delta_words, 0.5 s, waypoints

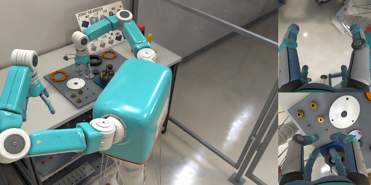R -263 943 1292, 1 100 0, 48 -1 88, 37, tips 0 -25 123, 25 0 123, 0 25 123, -25 0 123. L -351 742 777, 0 100 0, 33 0 94, 126, tips 0 73 123, 73 0 123, 0 -73 123, -73 0 123. Base. Camera 1947, 4 64 77, 100 -6 0

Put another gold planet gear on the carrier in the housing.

R left 22 down 66 near 23 ccw 8 tipleft 1 open 1t500500500i500500500m500499500r500500500 L right 0 B500500500
